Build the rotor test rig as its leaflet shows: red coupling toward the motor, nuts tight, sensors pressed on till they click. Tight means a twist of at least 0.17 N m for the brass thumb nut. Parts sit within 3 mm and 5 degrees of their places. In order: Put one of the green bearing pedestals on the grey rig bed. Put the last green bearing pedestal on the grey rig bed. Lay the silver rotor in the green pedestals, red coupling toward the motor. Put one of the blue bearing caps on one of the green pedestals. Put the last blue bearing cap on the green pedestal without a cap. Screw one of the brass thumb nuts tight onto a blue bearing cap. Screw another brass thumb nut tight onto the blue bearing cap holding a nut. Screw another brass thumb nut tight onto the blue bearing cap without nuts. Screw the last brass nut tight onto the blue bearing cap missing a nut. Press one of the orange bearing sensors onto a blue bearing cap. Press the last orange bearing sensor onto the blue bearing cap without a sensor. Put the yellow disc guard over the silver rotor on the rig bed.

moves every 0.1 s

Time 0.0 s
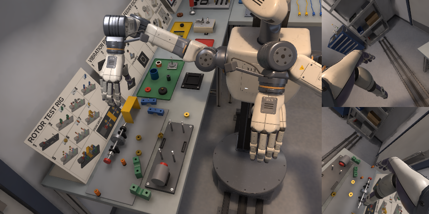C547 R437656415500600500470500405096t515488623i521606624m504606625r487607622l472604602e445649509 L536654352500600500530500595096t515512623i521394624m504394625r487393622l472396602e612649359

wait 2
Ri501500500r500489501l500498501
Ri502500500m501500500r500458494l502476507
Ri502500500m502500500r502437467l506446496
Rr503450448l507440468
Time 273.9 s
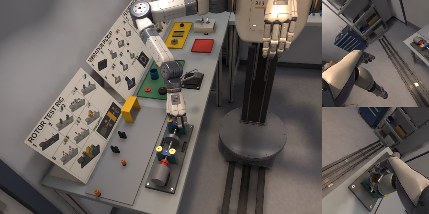C547 R484717425500600500501500400013t513533623i525559624m504562624r490541557l478541551e451643522 L554618410500600500530500595096t515512623i521394624m504394625r487393622l472396602e631613417

R499499499500510500500i496486494r500502499
R499499499500510500500
R499500499500510500500
R500500500500499500500
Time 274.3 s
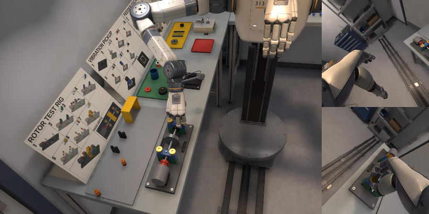C547 R484717425501600500489500401013t512533623i524559624m504562624r490543556l478541551e451643521 L554618410500600500530500595096t515512623i521394624m504394625r487393622l472396602e631613417

R500500500500495500500t513533485
hold
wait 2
Rt509525490i497489496m501487494
Rt503509498i499496499m501495499
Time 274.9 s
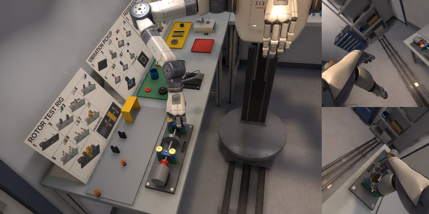C547 R484717425500600500494500400013t514533623i524559624m504563625r490543556l478541551e451643522 L554618410500600500530500595096t515512623i521394624m504394625r487393622l472396602e631613417

Rt500499500i500501500m500501500
Rt500497500i500503500m499503500
Rt501496500i500505500m499505500
Rt502489500i500512500m501511500r500498504l500499502
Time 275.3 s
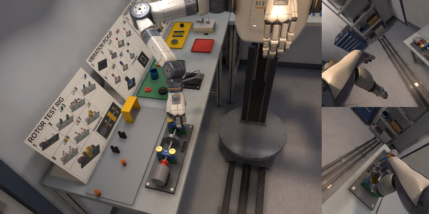C547 R484717425501600500493500400020t513529624i525563624m503566625r490543556l478541551e451643521 L554618410500600500530500595096t515512623i521394624m504394625r487393622l472396602e631613417

Ri499512500m502508500r500499503l500498505
Rt501494500i499507500m502503500r500498507l500499504
Rt501499500i499501500r500500504
Ri500499501r500500504l501500502
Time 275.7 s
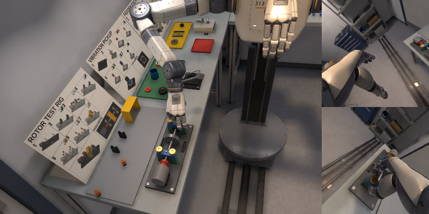C547 R484717425501600500493500400038t515520624i524573625m506573625r490541562l478540556e451643521 L554618410500600500530500595096t515512623i521394624m504394625r487393622l472396602e631613417

R500498500r500500502
R500491500m501500500r500500502l500500502
R499482500l500500502
R500474500r500499501
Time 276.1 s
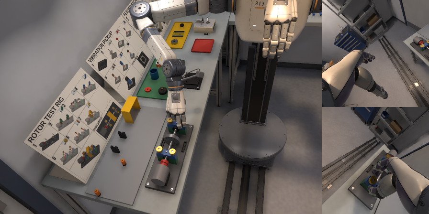C547 R484714425501600500493500400037t515521624i524572626m506572625r490541565l478540558e451643522 L554619409500600500530500595096t515512623i521394624m504394625r487393622l472396602e631613417

R500471500r500499501
R501477500r500499501
R500484500l501499501
R500492500501500500500
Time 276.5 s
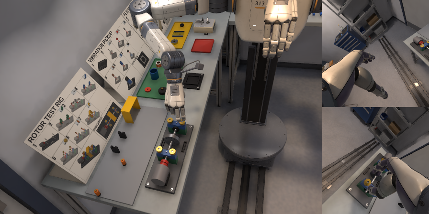C547 R484704425500600500493500400037t515521624i524572626m507572625r490540566l479539559e451640524 L554618410500600500530500595096t515512623i521394624m504394625r487393622l472396602e631613417

hold
hold
hold
B503500500
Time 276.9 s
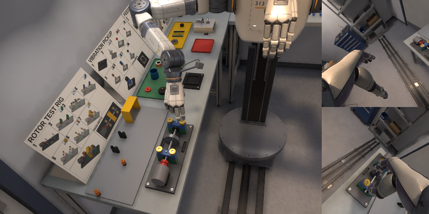C547 R484703425500600500493500400037t515521624i524572626m507572625r490540566l479539560e451640524 L554618410500600500530500595096t515512623i521394624m504394625r487393622l472396602e631613417

B513500500
B528500500
B542500500
B554500500
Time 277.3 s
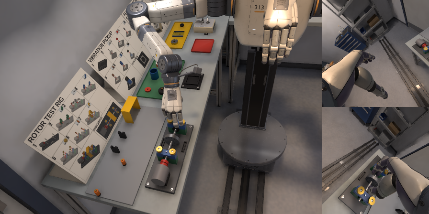C547 R480703414500600500493500400037t515521624i524572626m507572625r490540566l479539560e448640515 L551618399500600500530501595096t515512623i521394624m504394625r487393622l472396602e628613407

B561500500
B564500500
B563500500
B558500500
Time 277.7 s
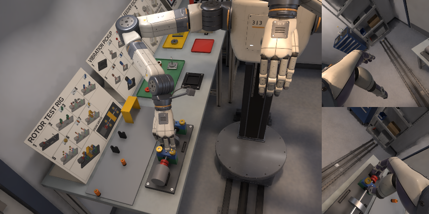C547 R472704388500600500493501400037t515521624i524572626m507572625r490540566l479539560e440640490 L542619373500600500530500595096t515512623i521394624m504394625r487393622l472396602e620613383

B551500501
B539500501
B526500500
hold
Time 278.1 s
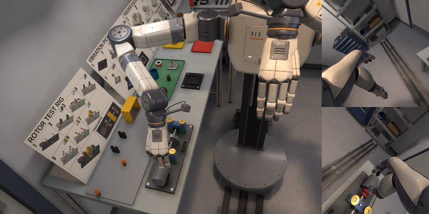C547 R467704373501600501493501400037t515521624i524572626m507572625r490540566l479539560e435640473 L537619357500600501530499595096t515512623i521394624m504394625r487393622l472396602e615613366

hold
hold
hold
hold
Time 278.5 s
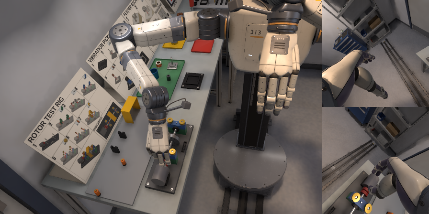C547 R468703376500600500493500400037t515521624i524572626m507572625r490540566l479539560e435640474 L538618360500600500530500595096t515512623i521394624m504394625r487393622l472396602e615613366

hold
hold
hold
hold
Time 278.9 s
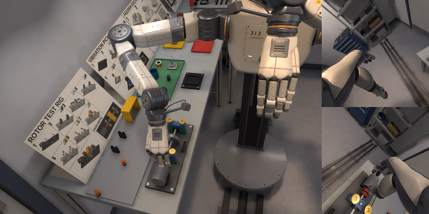C547 R468703375500600500493500400037t515521624i524572626m507572625r490540566l479539560e434640473 L538618359500600500530500595096t515512623i521394624m504394625r487393622l472396602e615613366

hold
hold
R494495498500501500500t500503500i500498500m500499500
R486491497500503500500t501513498i499493499m499494499r500501498l500501498
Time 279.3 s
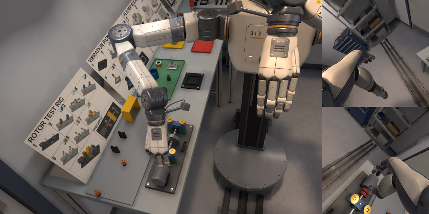C547 R466702374500600500492500400034t515522624i524571625m507572625r490540566l479539560e434640474 L538619359500600500530500595096t515512623i521394624m504394625r487393622l472396602e615613366

R472497495500506500500t500505500i500497500m500497500r500501500l500500499
R460508493500508500500t501514497i499492498m500492498r500500498l500500498
R451516491500509500500t499494501i500503500m500502500r500500501l500500501
R448518490500510500500m500503501
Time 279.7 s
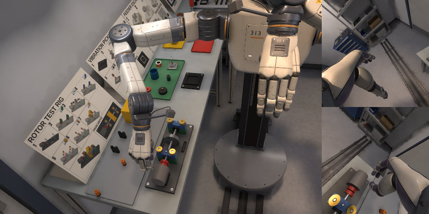C547 R450705372501600500481501402023t515529623i523567625m506568624r490540565l479539559e434641475 L538618359500600500530500595096t515512623i521394624m504394625r487393622l472396602e615613366

R447518490500510500500t499491502i501505501
R448517490500510501500e500501491
R448517490499510501500
R449517490499510501500
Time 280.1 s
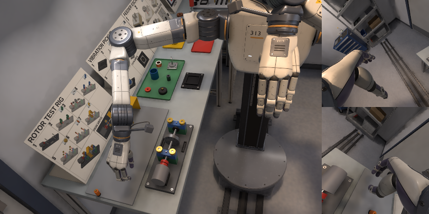C547 R429712368501600500468500405032t515523624i524570625m506570625r490541566l479539559e435642471 L538618359500600500530500595096t515512623i521394624m504394625r487393622l472396602e615613366

R448518491500510500500
R448517491500510500500
R449517490500510501500
R450516490500510501500
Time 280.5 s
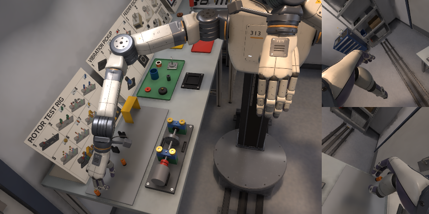C547 R408720364501600501455501411032t515523624i524570625m506570625r490541566l479539559e436645464 L538618359500600500530500595096t515512623i521394624m504394625r487393622l472396602e615613366

R454515491500509501500
R461513493499508501500e507510475
R472510494499506501500e507506480
R481505496500504501500
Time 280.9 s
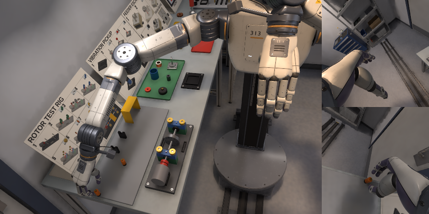C547 R394724361501600500447500416032t515523624i524570625m506570625r490541566l479539559e439649454 L538618359500600500530500595096t515512623i521394624m504394625r487393622l472396602e615613366

R491503498
hold
hold
hold
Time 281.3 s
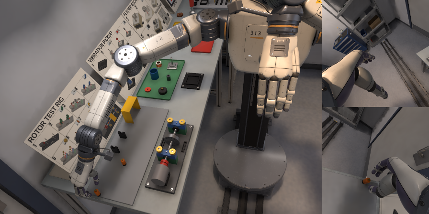C547 R393725361500600501446501416032t515523624i524570625m506570625r490541566l479539559e440650452 L538618359500600500530500595096t515512623i521394624m504394625r487393622l472396602e615613366

hold
hold
R500499500
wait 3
R505507498
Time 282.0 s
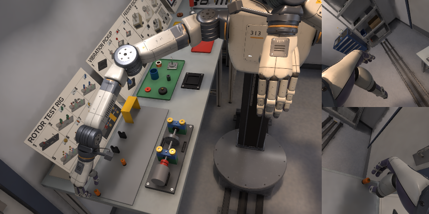C547 R393724361500600501446500416032t515523624i524570625m506570625r490541566l479539559e439650452 L538618359500600500530500595096t515512623i521394624m504394625r487393622l472396602e615613366

R508514497499500500500
R507517497
R502514499
hold
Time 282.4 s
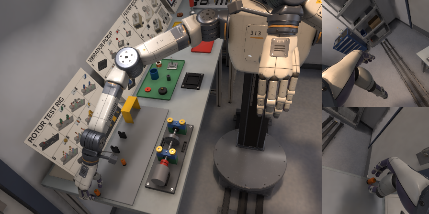C547 R395730360500600500446500416032t515523624i524570625m506570625r490541566l479539559e440653451 L538618359500600500530500595096t515512623i521394624m504394625r487393622l472396602e615613366

R500503500
hold
hold
Rt500506500i500495500m500495500
hold
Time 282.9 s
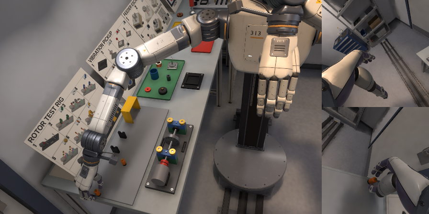C547 R395731360500600500446500416027t515526624i524568625m506568625r490541566l479539559e440653451 L538618359500600500530500595096t515512623i521394624m504394625r487393622l472396602e615613366

Rt500505500i500495500m500495500
Rt500505500i500495500m500495500
Ri500495500m500495500
Rt500504500i500495500m500495500
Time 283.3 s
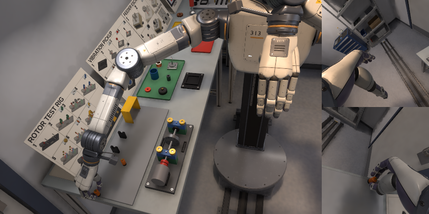C547 R395731360500600500446500416015t515532624i524562625m506561625r490541566l479539559e440653451 L538618359500600500530500595096t515512623i521394624m504394625r487393622l472396602e615613366

Rt500505500i500495500m500495500
Rt500505500i500495500m500495500
Rt500500499i500495500m500499500
Rt500506498i499498499m500497498
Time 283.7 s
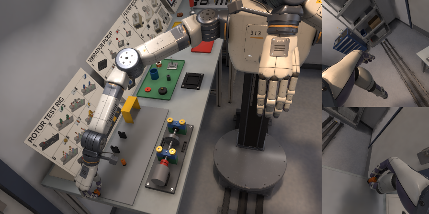C547 R395731360500600500446500416011t515532625i524557626m506559626r490541566l479539559e440653451 L538618359500600500530500595096t515512623i521394624m504394625r487393622l472396602e615613366

Rt501514496i498496498m500495497r500500498l500500498
Rt502520493i498493497m499492496r500500497
Rt502520493i498492497m499491496l501500497
R500499500i498491497r500500497
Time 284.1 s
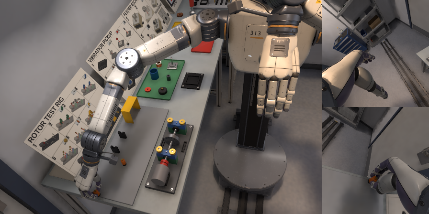C547 R395731360500600500446500416008t515535624i523558625m506559625r490541563l479539557e440653451 L538618359500600500530500595096t515512623i521394624m504394625r487393622l472396602e615613366

R502494501t502518494m500490496r500500497l501501498
R504484502r500500497l500500498
R515479507500498500500i499490496r500500497l500500498
R531480514500496500500
